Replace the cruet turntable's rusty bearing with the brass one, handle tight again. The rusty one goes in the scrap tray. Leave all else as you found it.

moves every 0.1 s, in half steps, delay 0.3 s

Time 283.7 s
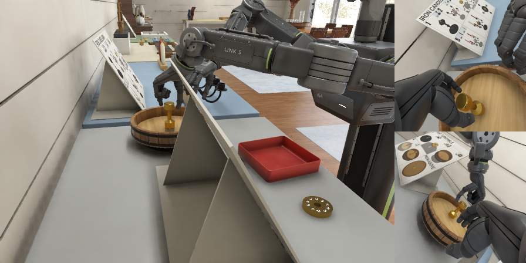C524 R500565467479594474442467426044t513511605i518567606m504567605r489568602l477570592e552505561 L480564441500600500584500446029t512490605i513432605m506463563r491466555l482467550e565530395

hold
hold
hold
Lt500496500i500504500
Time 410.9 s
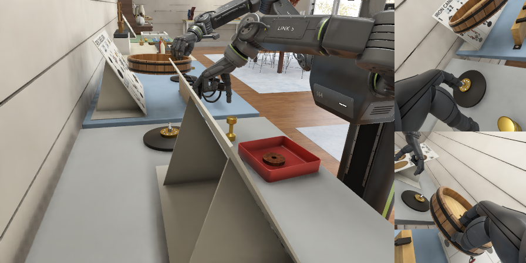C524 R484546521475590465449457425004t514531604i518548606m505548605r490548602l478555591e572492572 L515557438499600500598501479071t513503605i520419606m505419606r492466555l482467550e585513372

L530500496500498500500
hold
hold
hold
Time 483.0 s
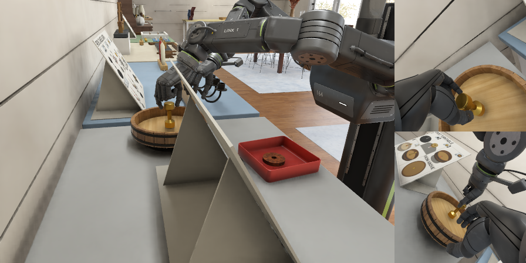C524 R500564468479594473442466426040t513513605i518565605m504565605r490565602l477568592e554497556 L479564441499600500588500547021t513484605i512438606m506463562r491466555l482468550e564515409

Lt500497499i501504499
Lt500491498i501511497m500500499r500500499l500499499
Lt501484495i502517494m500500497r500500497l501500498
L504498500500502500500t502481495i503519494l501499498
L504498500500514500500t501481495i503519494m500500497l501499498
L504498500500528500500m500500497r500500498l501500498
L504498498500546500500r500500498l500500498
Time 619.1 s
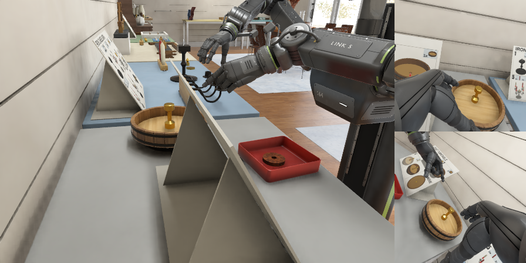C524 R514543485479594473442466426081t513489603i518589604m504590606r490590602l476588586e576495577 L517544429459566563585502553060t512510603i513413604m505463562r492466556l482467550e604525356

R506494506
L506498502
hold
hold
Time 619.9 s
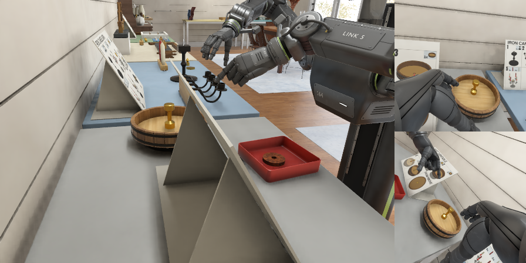C524 R516541488479594473442466426081t513489603i518589604m504590606r490590602l476588586e577497580 L522541430465570562588501548060t512510603i513413604m505463562r492466556l482467550e606523355

hold
hold
hold
hold
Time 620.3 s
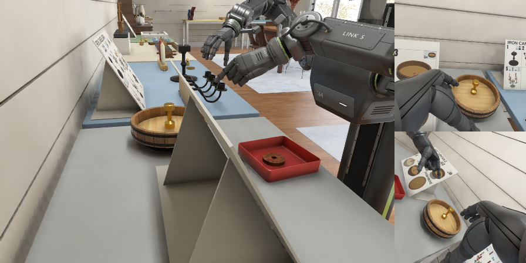C524 R516541488479594473442466426081t513489603i518589604m504590606r490590602l476588586e577497580 L522542430465570562588501548060t512510603i513413604m505463562r492466556l482467550e606523355

hold
hold
hold
hold
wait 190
done
